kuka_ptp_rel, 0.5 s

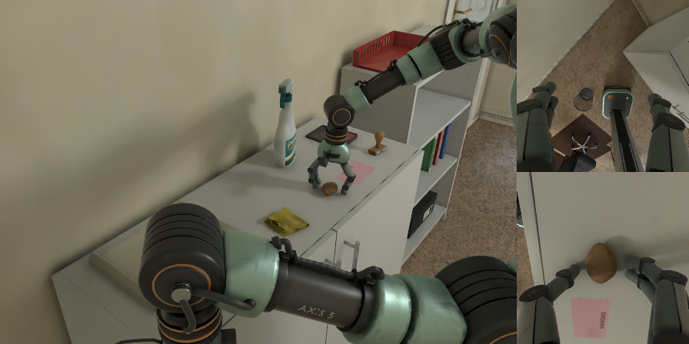R joints -31 70 89 69 -57 33, 306 -580 19, 2 -2 -100, 83 -55 2, 65, tips 0 -42 146, 12 41 146, -12 40 146. L joints 57 0 58 0 -116 90, 656 236 267, 0 0 -100, 0 -100 0, 126, tips 0 75 145, 12 -74 147, -12 -74 147. Torso joints 891. Camera 624 555 778, -8 -85 -52, -99 10 0

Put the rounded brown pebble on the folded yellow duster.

R: PTP_REL {A1 1.73, A2 -2.24, A3 -0.20, A4 -2.10, A5 -1.69, A6 0.75}
R: GRIP(28.4)
R: SET_thumb({thumb_x 0.0, thumb_y 16.4, thumb_z 0.1})
R: SET_index({index_x 0.0, index_y -16.1, index_z 0.1})
R: SET_middle({middle_x 0.0, middle_y -15.0, middle_z 0.1})
L: PTP_REL {A1 0.20, A2 -0.13, A3 -0.44, A4 -0.14, A5 0.20, A6 0.06}
